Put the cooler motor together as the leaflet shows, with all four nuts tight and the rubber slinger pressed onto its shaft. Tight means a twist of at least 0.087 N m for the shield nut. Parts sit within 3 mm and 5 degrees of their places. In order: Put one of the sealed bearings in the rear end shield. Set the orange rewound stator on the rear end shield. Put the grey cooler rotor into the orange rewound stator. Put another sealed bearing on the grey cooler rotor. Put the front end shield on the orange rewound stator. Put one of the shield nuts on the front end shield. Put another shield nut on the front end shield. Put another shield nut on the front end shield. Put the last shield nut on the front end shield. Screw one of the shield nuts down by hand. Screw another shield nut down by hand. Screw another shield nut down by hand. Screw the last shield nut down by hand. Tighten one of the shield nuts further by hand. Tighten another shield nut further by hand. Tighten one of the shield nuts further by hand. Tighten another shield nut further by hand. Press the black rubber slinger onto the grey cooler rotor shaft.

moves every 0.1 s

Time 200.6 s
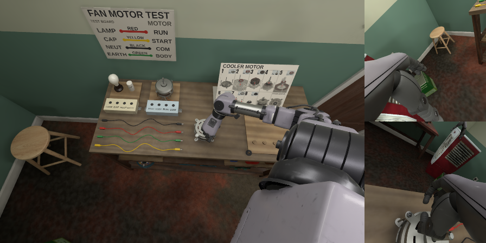C565 R539712332500600501445501417008t515530608i522563609m505543574r489540566l473537559e604626309 L424688164500600500591500458096t515512623i526395624m505394625r484394622l460398603e495607097 E443565

R514502500499456499500
R509501501499464499500
R505500501499474498500
R502500500500486498500
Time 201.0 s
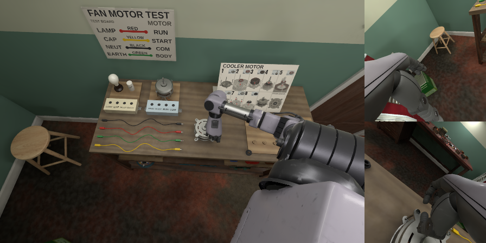C565 R545713332499600500504500400008t515530608i522563609m505543574r489540566l473537559e594634306 L424688164500600500591500458096t515512623i526395624m505394625r484394622l460398603e495607098 E443565

hold
hold
hold
R500506501
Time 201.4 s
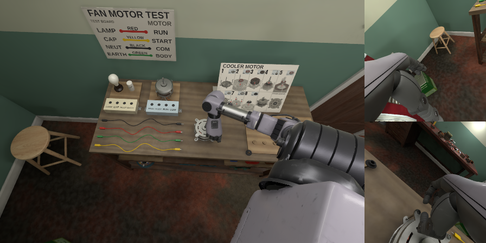C565 R545713332500600501508501400008t515530608i522563609m505543574r489540566l473537559e593635305 L424688164500600500591500458096t515512623i526395624m505394625r484394622l460398603e495607097 E443565

R500511500
R499512499500499500500
R500510500
R500507501
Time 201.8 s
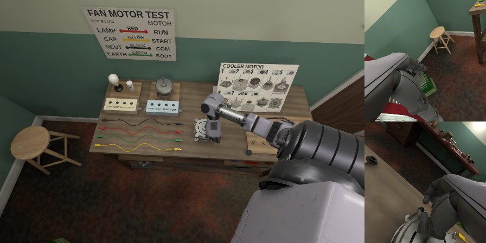C565 R545717332500600500508500400008t515530608i522563609m505543574r489540566l473537559e590638303 L424688164500600500591500458096t515512623i526395624m505394625r484394622l460398603e495607098 E443565

R500504500t500502500i500498500
Rt500505500i499495500
hold
Ri499495500
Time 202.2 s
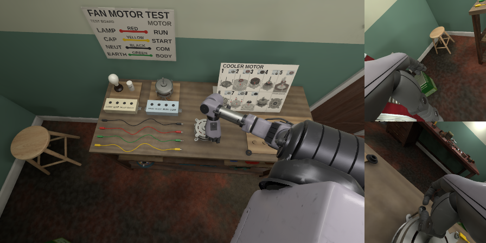C565 R545719332500600500508500400002t515534608i522559610m505543574r489540566l473537559e589638303 L424688164500600500591500458096t515512623i526395624m505394625r484394622l460398603e495607097 E443565

Rt500502500i499495500
Rt500502500i499495500
Rt500498500i500499500
Rt501501499i500498498m500500499r500500499
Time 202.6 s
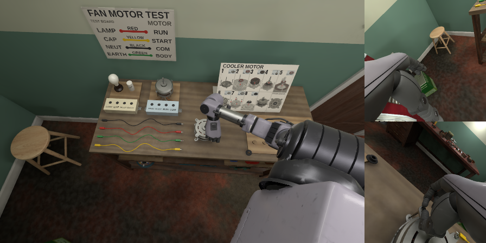C565 R545719332500600501508500400000t515534608i522555610m505543574r489540566l473537559e589638303 L424688164500600500591500458096t515512623i526395624m505394625r484394622l460398603e495607097 E443565

R500501501500504500500t501503498i500497497m500500497r500500497l500500498
R500501501500523500500t501504499i500495498
R500500502500543500500m500500497r500500497l500500497
R500500503500552500500m500500497r500500497
